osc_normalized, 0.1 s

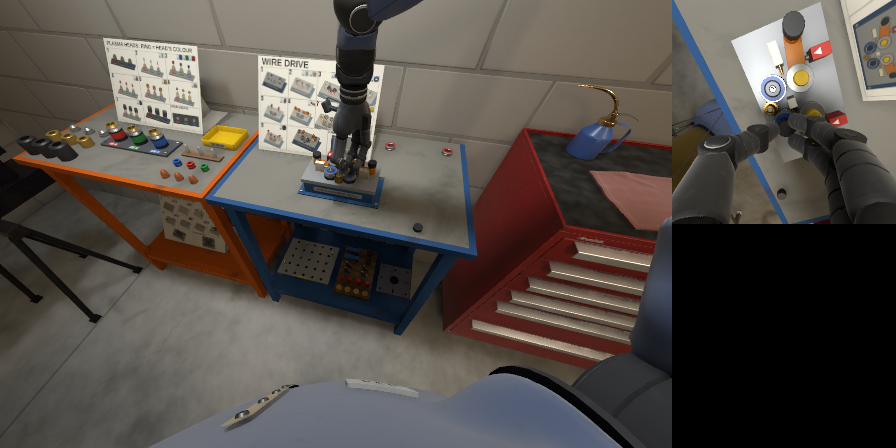R 685 -86 117, 0 1 -100, 73 -68 0, 10, tips 0 -17 176, 15 14 177, -15 16 178. Base. Camera 132 -10 536, 63 -4 -77, -7 -100 0

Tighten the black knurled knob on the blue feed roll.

[0.002, 0.005, 0.004, 0.000, -0.004, -0.299, 0.87, 0.000, 0.000, 0.000, 0.000, 0.006, 0.008, 0.000, 0.000, 0.000, 0.000, 0.000, 0.000]
